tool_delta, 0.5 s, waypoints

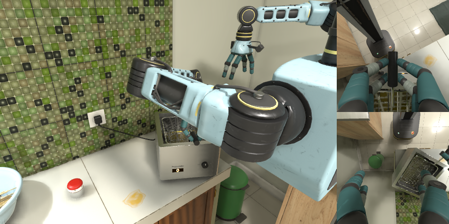R 295 265 874, 0 100 0, -82 0 -57, 112, tips 19 -66 131, 19 66 131, -19 66 131, -19 -66 131. L 96 456 673, 7 91 -42, -99 3 -12, 14, tips 18 15 130, 19 -15 130, -19 -13 131, -19 12 131. Camera 726, 0 46 89, 100 1 0

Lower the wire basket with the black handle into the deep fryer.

R500500500500500500500t500500500i500500500m500500500r500500500 L484501534500497500486t499481492i501533482m500533478r501468479
